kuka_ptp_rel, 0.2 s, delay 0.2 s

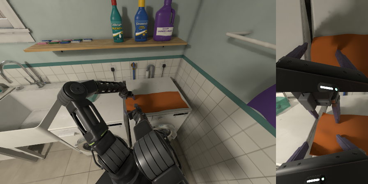R joints -82 72 -30 97 -24 -24 35, 399 405 869, 39 72 -57, 90 -43 8, 100. L joints 89 31 62 111 -70 34 40, 489 507 870, 40 13 -91, 46 -89 8, 100. Torso joints 550. Camera 37 53 1563, 58 43 -69, 60 -80 0

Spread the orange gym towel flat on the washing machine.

R: PTP_REL {A1 0.60, A2 -0.28, A3 -0.30, A4 0.43, A5 -0.95, A6 -0.59, A7 0.31}
L: PTP_REL {A1 -1.15, A2 0.00, A3 -0.33, A4 0.03, A5 -0.51, A6 0.28, A7 1.19}
L: GRIP(99.8)
